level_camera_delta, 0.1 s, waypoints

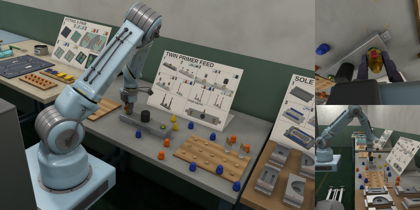R -84 600 1052, 0 100 0, -53 0 85, 30. Base. Camera 662, 3 47 88, 100 -7 0

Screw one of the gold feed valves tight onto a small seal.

R497501499500527500491 B500501500
